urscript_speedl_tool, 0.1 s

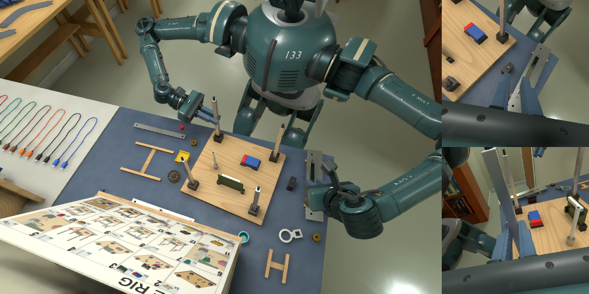R -57 655 507, 88 26 -40, -42 0 -91, 11. L 218 620 247, -6 77 64, 100 0 10, 17. Base. Camera 805, -5 86 51, 100 6 0

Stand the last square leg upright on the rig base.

speedl(in_tool([-0.020, -0.001, 0.006, 0.00, 0.00, 0.00]), a=5) # right
rq_move(254) # right
speedl(in_tool([0.000, 0.000, 0.000, 0.00, 0.00, 0.00]), a=5) # left
rq_move(215) # left
set_base([0.000, 0.000, 0.00])
